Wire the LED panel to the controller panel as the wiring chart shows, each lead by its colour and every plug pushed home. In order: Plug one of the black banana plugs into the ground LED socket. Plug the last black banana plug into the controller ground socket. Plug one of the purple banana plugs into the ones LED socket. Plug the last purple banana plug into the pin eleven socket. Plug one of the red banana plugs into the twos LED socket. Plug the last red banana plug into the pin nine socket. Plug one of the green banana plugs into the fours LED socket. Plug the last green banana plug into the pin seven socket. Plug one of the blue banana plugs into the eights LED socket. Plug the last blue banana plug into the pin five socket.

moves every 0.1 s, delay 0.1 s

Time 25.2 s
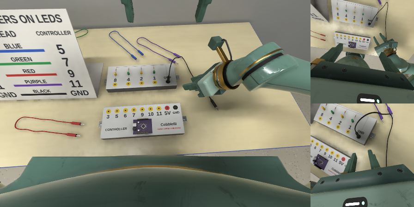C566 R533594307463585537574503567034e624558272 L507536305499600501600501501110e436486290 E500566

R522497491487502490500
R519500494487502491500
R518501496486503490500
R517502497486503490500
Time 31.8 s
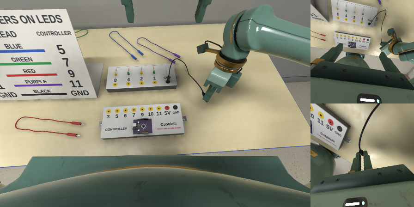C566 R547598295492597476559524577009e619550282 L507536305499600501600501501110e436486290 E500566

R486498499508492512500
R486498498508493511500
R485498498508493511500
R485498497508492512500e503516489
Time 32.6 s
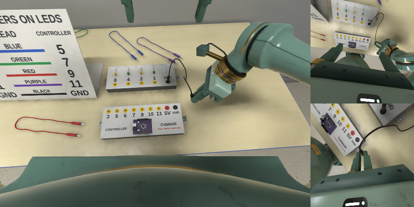C566 R535597293463593493532520593009e622560274 L506536305499600501600501501110e436486290 E500566

R486498498508492512500
R486498498508492512500
R487498498508493512500
R488501498508493512500
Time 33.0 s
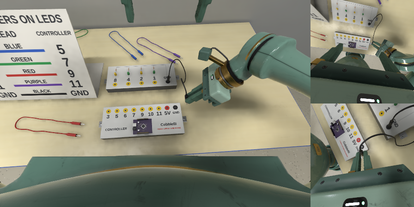C566 R530596292448586498518513598009e623565269 L507536305499600501600501501110e436486290 E500566

R489506498508493511500
R489511498507493510500
R490514498506494509500
R493513498505496507500
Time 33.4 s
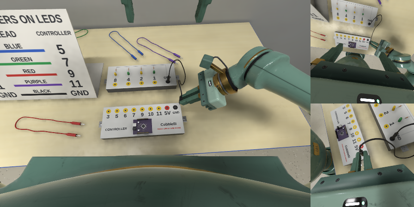C566 R525599292435576500506504600009e624571262 L507536305499600501600501501110e436486290 E500566

R496509499503497505500
R498504499
hold
R499500499501500500500
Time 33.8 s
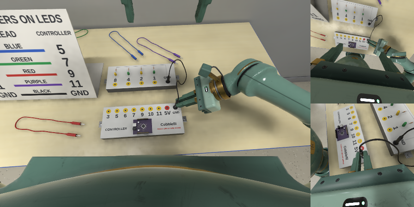C566 R523603292430571500501500600009e624575258 L507536305499600501600501501110e436486290 E500566

hold
R500499500
hold
R500500500
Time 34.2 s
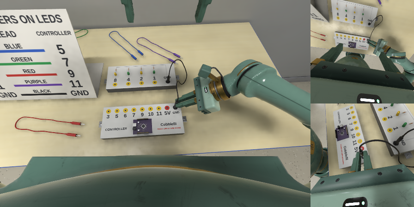C566 R523603291430571501501499600009e624575258 L507536305499600501600501501110e436486290 E500566

R500501499
R500502499
R500503499
R500503500
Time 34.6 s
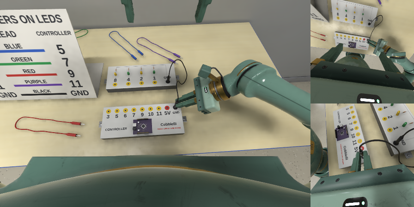C566 R523603291430571501501499600009e624575258 L507536305499600501600501501110e436486290 E500566

R500502500
R500502500
hold
R500501500
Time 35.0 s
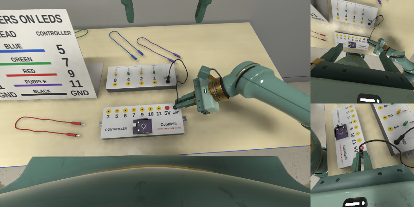C566 R523605292430571501501499600009e624575257 L507536305499600501600501501110e436486290 E500566

R500501500500500500500
hold
hold
R500500500
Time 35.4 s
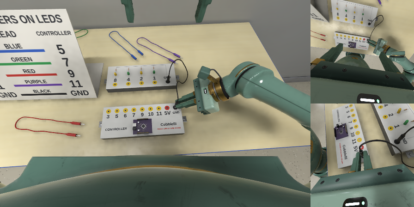C566 R523605291430571501501500600009e624575257 L507536305499600501600501501110e436486290 E500566

R500501500
R500502500
R500503500
R500505500
R500506500
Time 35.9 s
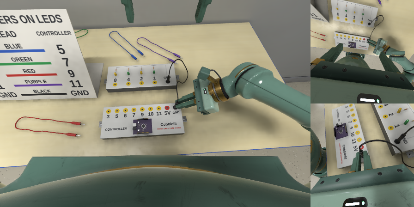C566 R523606292429571501501500600009e624576257 L507536305499600501600501501110e436486290 E500566

R500506500
R500506500
R500506500
R500507500
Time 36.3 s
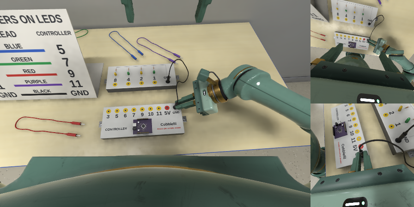C566 R523607292429571501501499600009e624576256 L507536305499600501600501501110e436486290 E500566

hold
R500504500
R500504500
hold
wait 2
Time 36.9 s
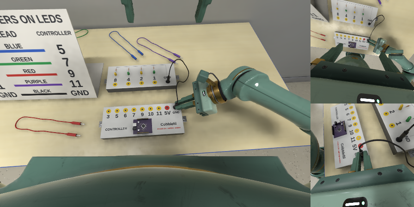C566 R523608292429570501501499600009e624577256 L507536305499600501600501501110e436486290 E500566

R500503500
R500502499
R500500499
R500499500
hold
R500498500
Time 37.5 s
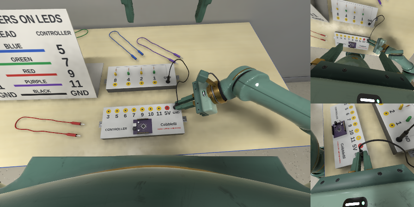C566 R523608291430571501501500600009e624577256 L507536305499600501600501501110e436486290 E500566

hold
hold
R500499500500500500519
hold
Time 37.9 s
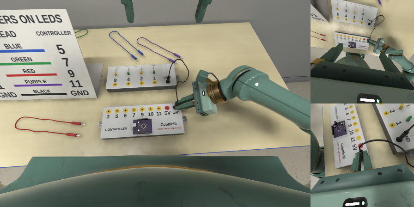C566 R523608291430571501501500600009e623577256 L507536305499600501600501501110e436486290 E500566

R504496500
R507493499
R512489499
R515486499
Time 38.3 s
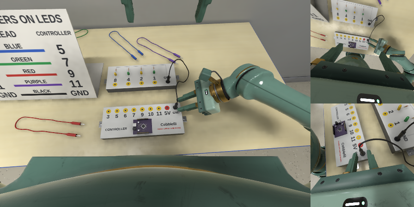C566 R525606291430571501501500600028e625575256 L507536305499600501600501501110e436486290 E500566

R520483499500500499500
R522482499500500497512
R524482500500500494500
R525481500500500492500
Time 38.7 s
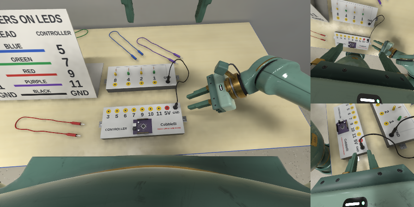C566 R533599291432573501501500600040e630567253 L507536305499600501600501501110e436486290 E500566

R525482500500499491500
R525482500499499491500
R526482500499500491500
R527482500500500490500
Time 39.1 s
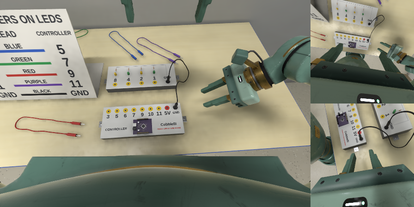C566 R544591292442581501500500600040e635556252 L507536305499600501600501501110e436486290 E500566

R527482500500500490500
R526483501500500491500
R526483502500500491500
R526483502500500491500
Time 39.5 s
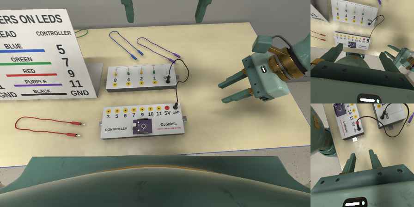C566 R556584292453588501501499600040e638547250 L507536305499600501600501501110e436486290 E500566

R524484501499500491500
R521486501499500493500
R516490501500499494500
R511493501500499496500
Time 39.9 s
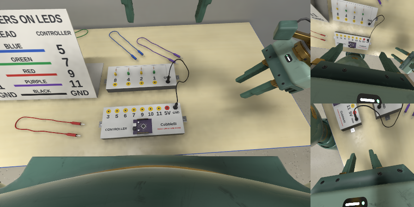C566 R565578293463593501501499600040e639542248 L507536305499600501600501501110e436486290 E500566

R505497500
hold
R500500499
hold
B500499499
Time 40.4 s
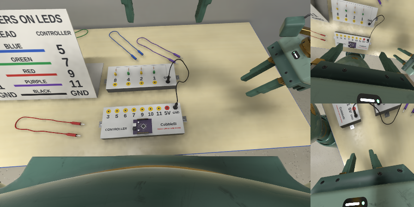C566 R567577293466594500500499600040e639541248 L507536305499600501600501501110e436486290 E500566

B502493493
B506482483
B510469470
B512457459
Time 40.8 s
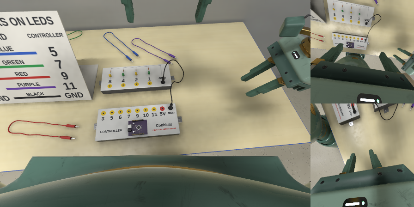C566 R568576293466594501500499600040e638541249 L507536305500600501600500501110e435486289 E500566

B514448450
B516442444
B517439440
B516438440
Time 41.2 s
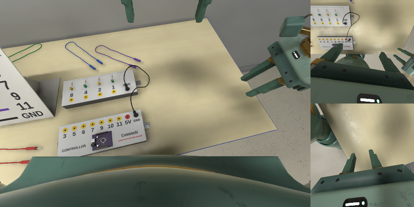C566 R567576293466594501500499600040e635541250 L507536305499600501600501501110e431486288 E500566

B516441444
B514449451
B512459460
B509470471
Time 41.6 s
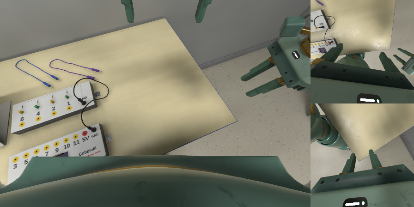C566 R567577293465594500500500600040e636541249 L506536305499600500600501501110e432486288 E500566

B505483483
hold
hold
hold
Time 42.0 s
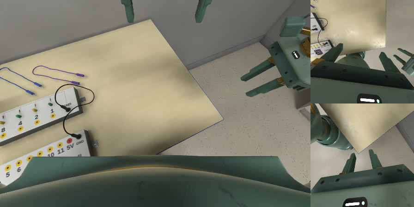C566 R567577293465594500500499600040e639541248 L506536305499600501600501501110e436486290 E500566

hold
hold
hold
hold
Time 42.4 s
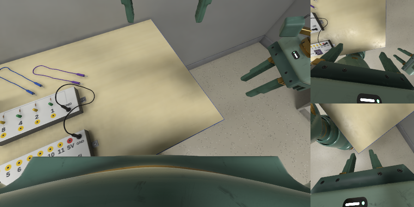C566 R567577293466594500500500600040e639541248 L506536305499600501600501501110e436486290 E500566

hold
hold
E508498
E530493
E562485
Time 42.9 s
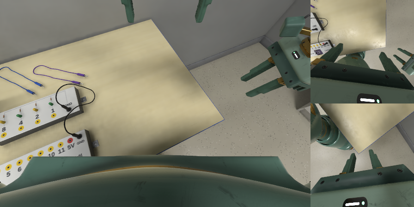C566 R568577292466594501501499600040e639541247 L507536305499600501600501500110e437486291 E500566

E597476
E623469
E638465
E637465
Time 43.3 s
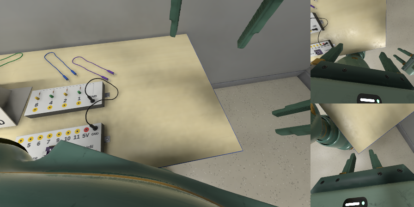C561 R584578267468594512533499594040e636542201 L530538299500600501595501468110e459487308 E519561

E621469
E592476
E555486
hold
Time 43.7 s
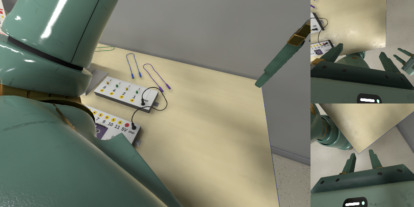C553 R590581219478594526576500565040e602545135 L560540274500600501565501424110e504490318 E550553

hold
hold
hold
hold
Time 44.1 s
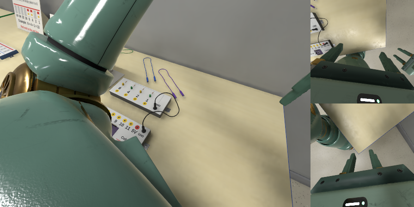C552 R589581211481594528582500557040e593545126 L564541268500600501558501418110e512490317 E555552

hold
L498500505499498500495
L497502512498497500489
L495503520496495500500
L493504526495493500495
L491507531494491500500
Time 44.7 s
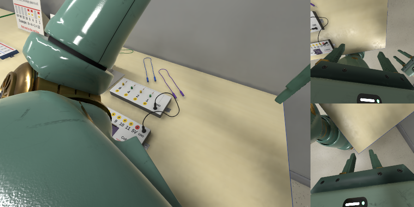C552 R589581211481594528582499557040e593545126 L563542272500600498561498421099e509492321 E555552

L490509534494489500494
L490511536494489500500
L489511535493489500495
L489511535493489500500
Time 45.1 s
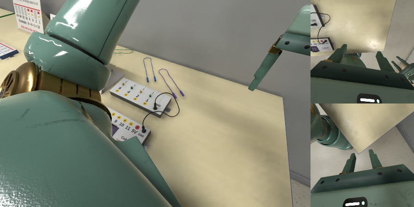C552 R589581211481594528582499557040e593545126 L559545286502599489572491431088e500497333 E555552

L489511536493489500494
L489512535494489500500
L489513533494489500495
L489514532493489500500
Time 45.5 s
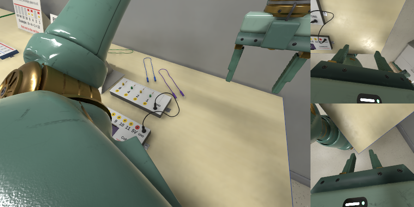C552 R589581211481594528582499557040e593545126 L555550301505598479582484445077e488505344 E555552

L488514531493490500495
L488514530494490500500
L488514530494489501494
L487515530492489502500
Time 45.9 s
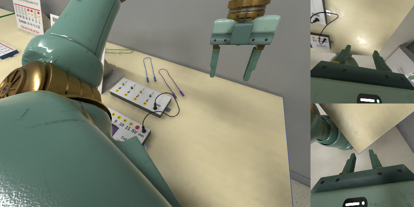C552 R589581211481594528582500557040e593545126 L550556314509595470589479460067e476513350 E555552

L486516532491489503495
L485517533491489504500
L484517533492489504494
L483518533492490504500
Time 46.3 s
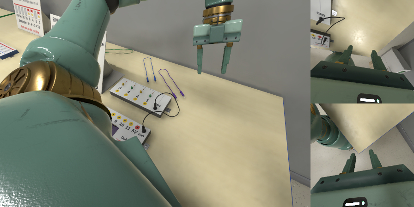C552 R589581211481594528582499557040e593545126 L544563327511591460595479478056e467521353 E555552

L483520533491490504495
L485522532491489504500
L485523530491489504494
L486524526491489504500e492520502
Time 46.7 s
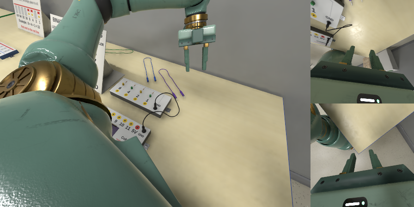C552 R589581211481594528582499557040e593545126 L538572341513586450598483495045e460527354 E555552

L487525523492489504495e492528502
L488526519492489504500e493531501
L489526514492490503500e494528499
L490528509493491503500
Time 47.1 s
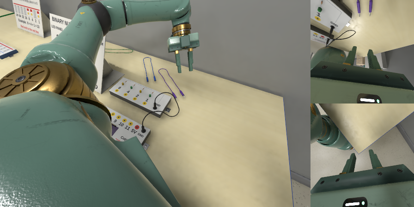C552 R589580211481594528582500557040e593545126 L532582351516580442599489513034e457537354 E555552

L491531506494493503500
L493534505495495503500
L494535505496496503503
L495533503496496502500
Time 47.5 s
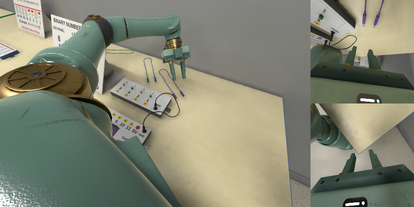C552 R589582211481594528582500557040e593546126 L529596355519574436597495524034e456545354 E555552

L496530501497496502497
L499524499498497502500
L500517499499498501500
L500509500499499500500
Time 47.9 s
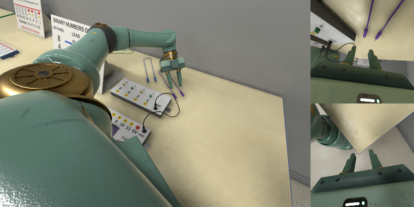C552 R589582211481594528582499557040e593546126 L528609355520572433596500529037e458550354 E555552

L500503500500500500505
hold
hold
hold
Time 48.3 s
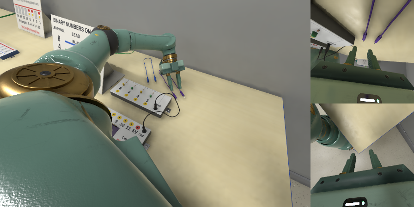C552 R589582211481594528582499557040e593546126 L528611355521571433595500530032e459552353 E555552

hold
L499501499500499500500
L499504499
L499508499500498500500
L500511500500497500500
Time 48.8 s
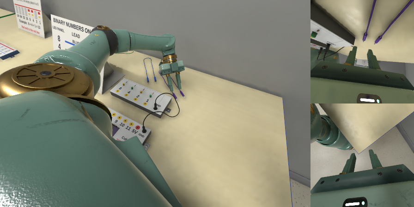C552 R589582211481594528582499557040e593546126 L528612355521571433595500531032e459552353 E555552

L500514500500497500500
L500516500500498500500
L499515499
L499512499
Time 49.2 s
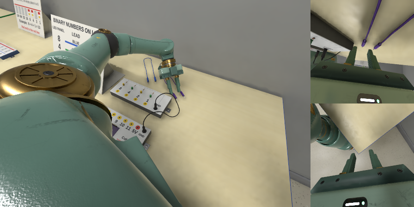C552 R589582211481594528582499557040e593546126 L528618355523571434594501534032e459554353 E555552

L499509500
L499507500
hold
hold
